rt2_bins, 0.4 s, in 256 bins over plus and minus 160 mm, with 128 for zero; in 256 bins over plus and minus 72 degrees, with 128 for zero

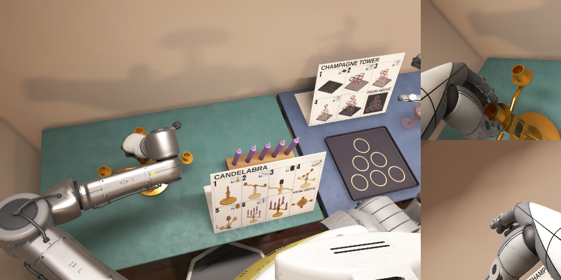R 317 -594 558, 86 50 -11, 51 -80 30, 104, tips 9 -10 133, 25 112 135, 7 113 135, -11 113 131. L 597 128 258, 0 -1 -100, -80 -59 1, 27, tips 15 -29 134, 26 -75 136, 7 -70 136, -11 -43 71. Base. Camera 185 170 1123, 36 -28 -89, -50 -86 7

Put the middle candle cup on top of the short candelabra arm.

0 128 128 128 128 128 128 0 128 128 128 128 128 128 128 128 128 128 128 128 128 129 128 128 128 73 237 129 121 127 127 132 127 128 130 127 128 128 124 128 128 128
